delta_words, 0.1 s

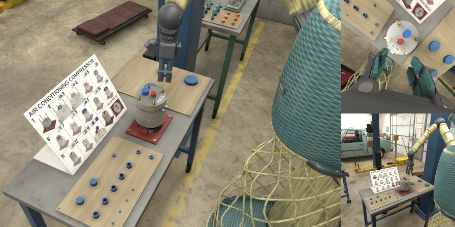R 26 697 952, -2 100 -1, 4 1 100, 60. Camera 991, 5 69 72, 100 -7 0

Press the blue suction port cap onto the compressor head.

R right 29 up 12 near 6 ccw 7
